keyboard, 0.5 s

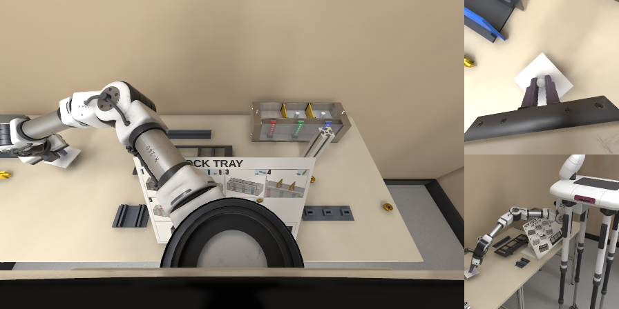R -647 561 363, -35 87 34, 71 0 70, 15. Base. Head 0 57. Camera 613, 0 84 54, 100 0 0

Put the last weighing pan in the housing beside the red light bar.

> d96 r33 s1 q2 x15
